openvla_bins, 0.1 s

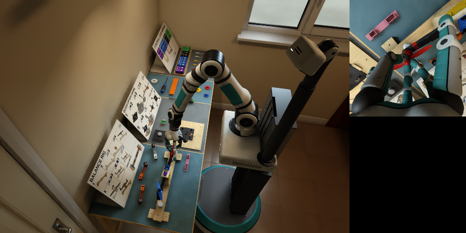R -14 201 1489, -7 87 50, -98 -15 11, 9, tips 0 -12 147, 94 -31 143, 7 10 147, -8 11 146, -89 -29 145. Base. Camera 1378, 1 -65 -76

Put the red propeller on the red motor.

128 128 127 130 100 112 0 128 128 128 128 128 128 128 128 128 128 128 128 128 128 128 128 128 128
